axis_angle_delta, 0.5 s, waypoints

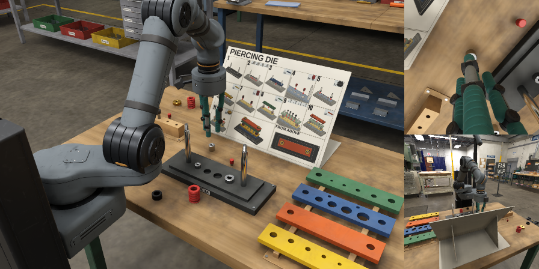R 533 -63 81, 1 0 -100, -24 -97 0, 30. Base. Camera -295 -628 686, 69 50 -53, 57 -82 -3

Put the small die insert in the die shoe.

position: -0.1 -0.2 -5.5
base: 0.0 0.0 0.0
